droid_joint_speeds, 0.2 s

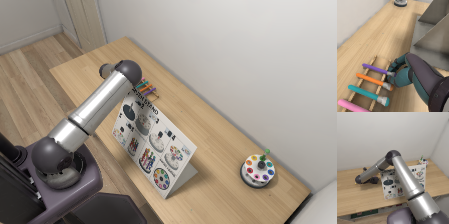R joints -14 78 50 80 86 -83 15, 542 286 868, 48 15 -86, 0 -98 -18, 12, tips 15 32 124, 24 58 126, 7 60 125, -10 40 65, -21 39 59. Torso joints 781. Base. Camera 114 -480 1836, 39 48 -79, 78 -63 0

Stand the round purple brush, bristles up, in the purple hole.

[0.01, -0.01, 0.01, 0.01, 0.01, -0.01, -0.01, 1.00, 0.000, 0.000, 0.000, 0.000, 0.000, 0.000, -0.004, 0.001, -0.001, 0.000, 0.000, 0.000, 0.005, 0.000, -0.007, 0.000, 0.000, 0.000, 0.00]
